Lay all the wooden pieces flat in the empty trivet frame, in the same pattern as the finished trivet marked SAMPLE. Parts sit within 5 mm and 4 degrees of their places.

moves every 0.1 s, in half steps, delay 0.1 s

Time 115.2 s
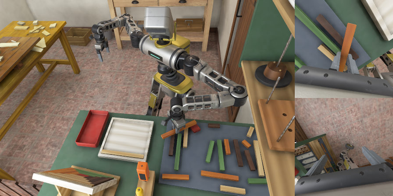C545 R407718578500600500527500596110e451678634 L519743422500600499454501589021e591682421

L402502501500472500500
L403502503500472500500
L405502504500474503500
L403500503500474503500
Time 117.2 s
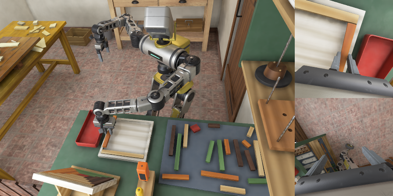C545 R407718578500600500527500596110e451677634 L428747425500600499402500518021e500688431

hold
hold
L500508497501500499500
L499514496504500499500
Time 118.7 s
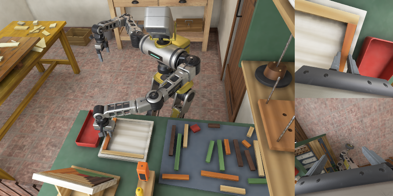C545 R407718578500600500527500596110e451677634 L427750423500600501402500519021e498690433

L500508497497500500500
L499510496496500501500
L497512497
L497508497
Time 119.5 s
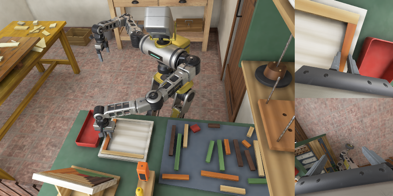C545 R407718579500600500527500596110e451677634 L427753423500600499402500519021e498691434

L499500499500500500515
L499500499500500500509
hold
L500500500
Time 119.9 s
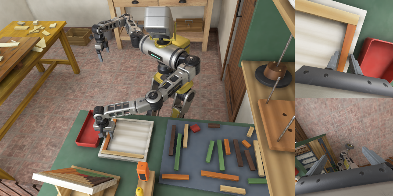C545 R407718578500600500527500596110e451677634 L426753423500600499402500518030e497690434

hold
hold
L499494501
L499484501
L499476501
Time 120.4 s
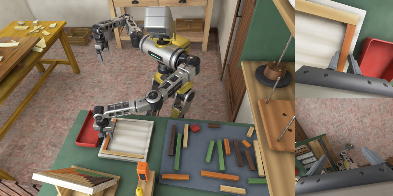C545 R407718578500600500527500596110e451677634 L426751423500600499402500519030e497690434

L504474499500500500504
L522480494
L546490489
L572494484
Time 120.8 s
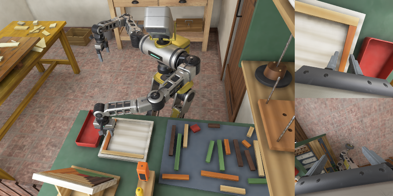C545 R407718578500600500527500596110e451677634 L431747422500600499402500519034e503688428

L590494481
L595496480
L591496478
L591498478
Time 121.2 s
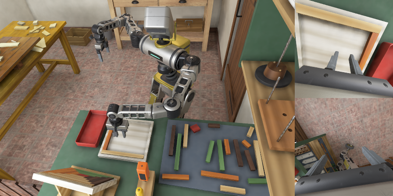C545 R407718578500600500527500596110e451677634 L451745417499600499402500519034e524688415

L592498480
L593500479
L593502479
L595502477
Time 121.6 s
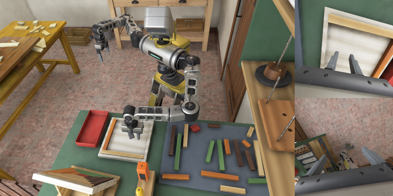C545 R407718578500600500527500596110e451677634 L472745413500600499402500519034e544688410

L595500477
L596500476
L596500476
L592500477
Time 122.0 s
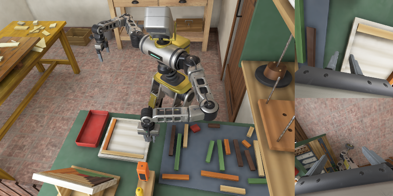C545 R407718578500600500527500596110e451677634 L494745407500600499402500519034e566687411

L589500480
L590500481
L593500484
L593500484
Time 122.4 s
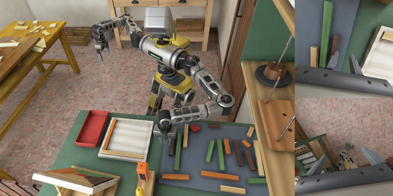C545 R407718578500600500527500596110e451677634 L514745403500600499402500519034e585684417

L595500483
L598500480500502500500
L599500479
L596502479
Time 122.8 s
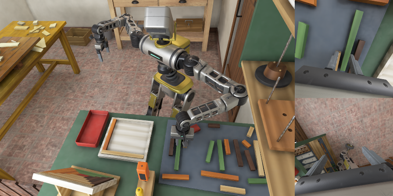C545 R407718578500600500527500596110e451677634 L536745399499600499402500519034e601679428

L592502477
L591500478
L592498480e538488546
L593496479e533492546
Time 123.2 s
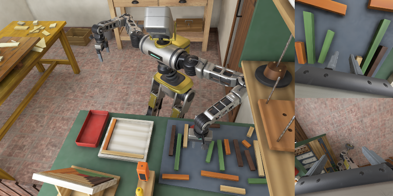C545 R407718578500600500527500596110e451677634 L556745394500600499402500520034e611675439

L594494476e527492540
L595496477
L595500477
L595502480
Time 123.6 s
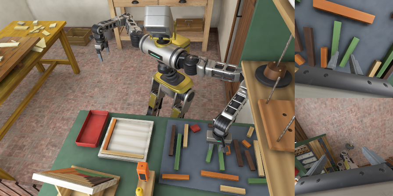C545 R407718578500600500527500596110e451676634 L577745389499600499402499519034e617673448

L593498481
L593500481
L593502479e505504512
L595502477500500497500e501508501
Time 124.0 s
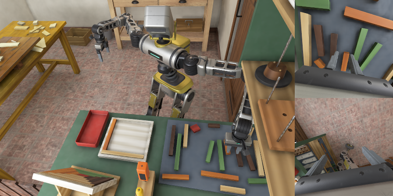C545 R407718578500600500527500596110e451677634 L598745385499600499402500519034e619672452

L594502476e499508496
L591506476e495504488
L585510478e494510484
L569514484
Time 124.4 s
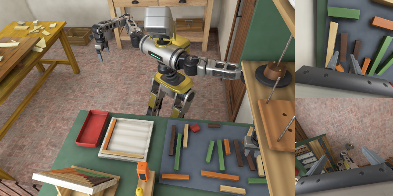C545 R407718578500600500527500596110e451677634 L619746380500600500402500519034e618674450

L548520487
L526526493
L509530498
L501526501
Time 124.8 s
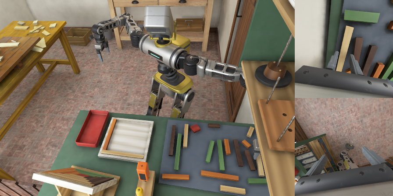C545 R407718578500600500527500596110e451677634 L626752378500600500402500519034e616675447

L501518501
hold
hold
hold
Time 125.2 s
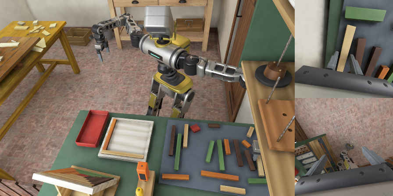C545 R407718578500600500527500596110e451677634 L626754378501600499402501519034e616676446

L499500501
L499502501500500500478
hold
hold
hold
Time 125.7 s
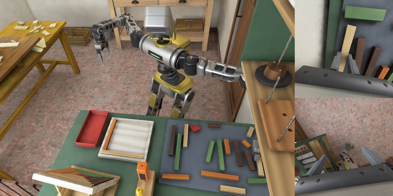C545 R407718578500600500527500596110e451677634 L626754378501600499402501519021e616676446

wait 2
L500494500
L500486500
L501476501
L497468503500502500500
L479466503500506500500
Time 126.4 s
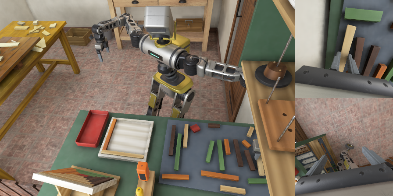C545 R407718578500600500527500596110e451677634 L626750378501600499402501520021e617674448

L456470504501510501500
L430478509501518501500e506498513
L414486512500522500500
L407492513500522500500
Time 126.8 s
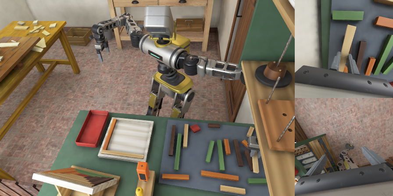C545 R407718578500600500527500596110e451677634 L614744380500600499405500530021e618673451

L406498511501524501500
L406500511501524501500
L407502513500524500500
L409502512500524500500
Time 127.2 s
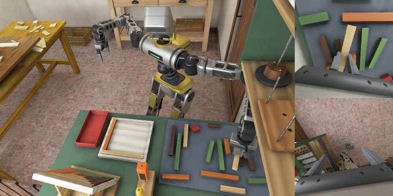C545 R407718578500600500527500596110e451677634 L593744383500600500412500547021e617672448

L407500510501522501500e486512475
L406500511501522501500
L404502516500524500500
L404504513500524500500
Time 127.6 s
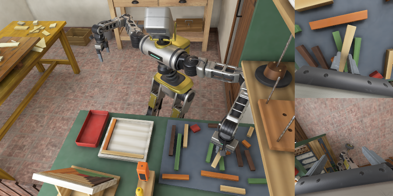C545 R407718578500600500527500596110e451678634 L572744385500600500421500562021e613674442

L404504510501524501500
L404502510501524501500
L406498511500522500500
L407498510500522500500
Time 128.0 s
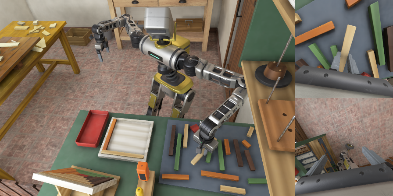C545 R407718578500600500527500596110e451678634 L551744388500600500434500575021e605678431

L406500509500524500500
L404500510499524501500e442510453
L406498511499524501500e439508455
L404498513501524501500e433512458
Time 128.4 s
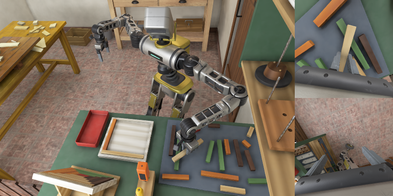C545 R407718578500600500527500596110e451677634 L529744390500600500449500586021e592681421

L404498513500522500500e427514460
L404496510500522500500
L407496507500524500500
L410496507499524501500
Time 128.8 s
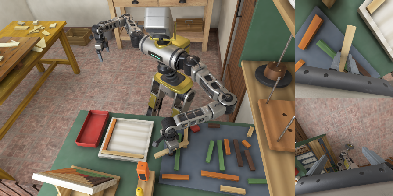C545 R407718578500600500527500596110e451678634 L508744393500600500465500594021e575684413

L410496510499524501500
L409498512501524501500
L406500511501522501500
L404502513499522501500
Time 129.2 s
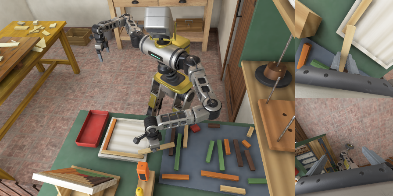C545 R407718578500600500527500596110e451678634 L488743395500600501483499599021e556686410

L406502514499524501500
L406502514500524500500
L404504510500524500500
L404506510499524501500
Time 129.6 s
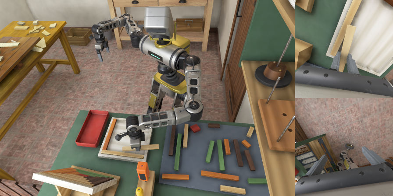C545 R407718578500600500527500596110e451678634 L466744398500600501501499600021e534687412

L409508512499522501500
L429508510499518501500
L451508506499512501500
L477510501
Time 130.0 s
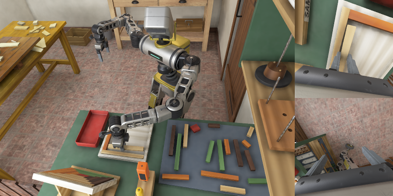C545 R407718578500600500527500596110e451678634 L449746400500600501517499599021e518687418

L494512500
L499508499
L500502500
hold
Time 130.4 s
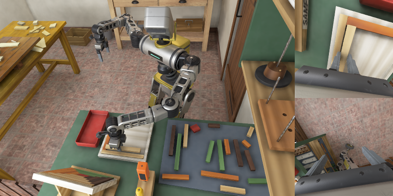C545 R407718578500600500527500596110e451678634 L447748400499600500518500598021e517688418

hold
L506504500501502499500
L508508503
L505514503
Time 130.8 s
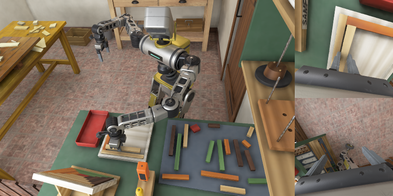C545 R407718578500600500527500596110e451678634 L448748401500600501519499598021e518688418

L503516500
L500514500
L499508499
L496502496
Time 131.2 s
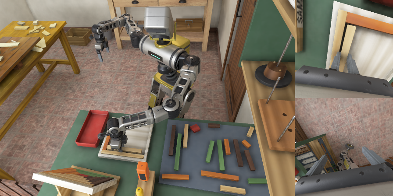C545 R407718578500600500527500596110e451678634 L448751401500600501519499598021e517690418

L495500494
L495500497
hold
hold
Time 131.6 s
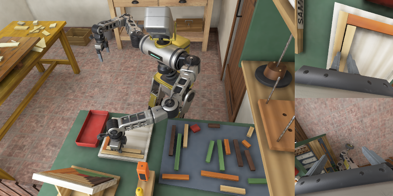C545 R407718578500600500527500596110e451678634 L447751400500600501519499598021e516690419

hold
L497500497
L493502495499498501500
hold
hold
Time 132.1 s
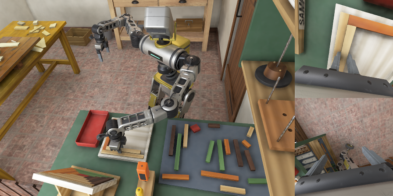C545 R407718578500600500527500596110e451677634 L447751400500600500518500598021e516690419

hold
L499502499500500500514
L499502499500500500509
hold
hold
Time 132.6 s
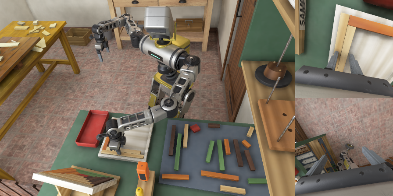C545 R407718578500600500527500596110e451678634 L446751399500600500518500598030e515690419

hold
hold
L500496500
L500488500
L500478500
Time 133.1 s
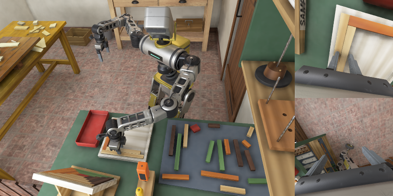C545 R407718578500600500527500596110e451678634 L446750399500600500518500598030e516689419

L506474500500500500504
L523480496
L543488486
L565494477
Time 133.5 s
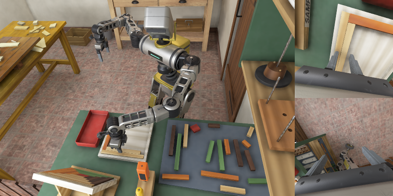C545 R407718578500600500527500596110e451678634 L451746398500600500518500598034e521687416

L582496472
L590496471
L591496473
L592498472
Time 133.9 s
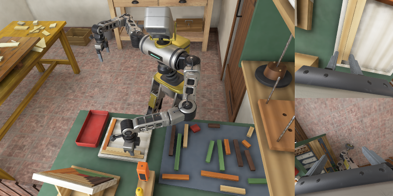C545 R407718578500600500527500596110e451678634 L471745392499600500518500598034e541687410

L593498469
L590500469
L588504470
L590502471501502499500
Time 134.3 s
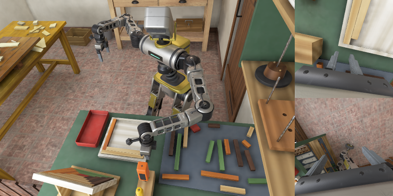C545 R407718578500600500527500596110e451678634 L491745385500600500518500598034e559686410

L591500473
L591498473e573486516
L592496472
L590498471
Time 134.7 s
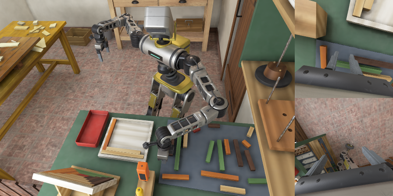C545 R407718578500600500527500596110e451677634 L511744379500600500519500598034e575684413

L588504473
L587506471
L590506471
L592502472499502499500
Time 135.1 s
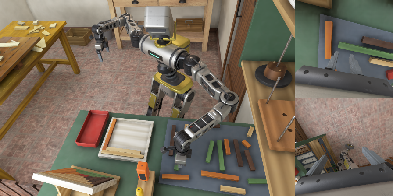C545 R407718578500600500527500596110e451677634 L531745372500600501519499598034e587682418

L594496470
L592498472
L589504474
L588510473500500500500
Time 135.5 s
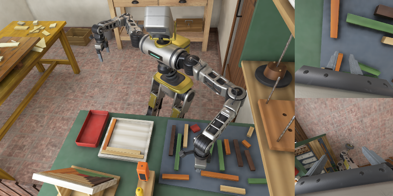C545 R407718578500600500527500596110e451677634 L552745366500600500520500598034e595680423

L585514470
L569516476
L548518484
L526522490
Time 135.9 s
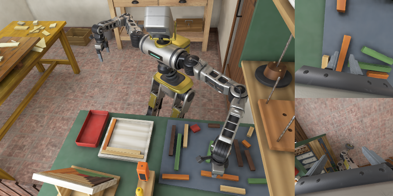C545 R407718578500600500527500596110e451677634 L567749361500600500520500598034e598680425

L509526495
L499524499
L499518501
L500510500
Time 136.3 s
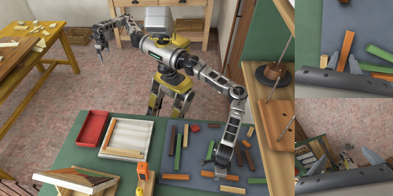C545 R407718578500600500527500596110e451677634 L568754360500600500520500598034e597681424

hold
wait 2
L500498500
L500496500500500500478
L500496500
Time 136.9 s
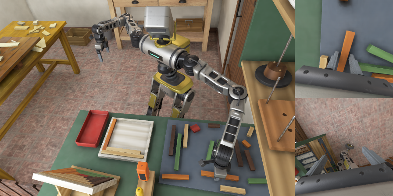C545 R407718578500600500527500596110e451677634 L568754360500600500520500598034e597681424

hold
hold
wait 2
L500494500
L500486500
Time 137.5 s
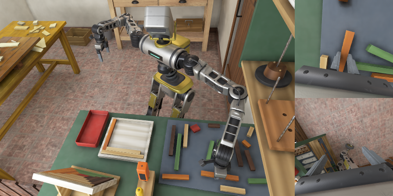C545 R407718578500600500527500596110e451677634 L568753360500600500520500598021e597681424

L500474500
L497466500
L480468510500494500500
L459474523500486500500
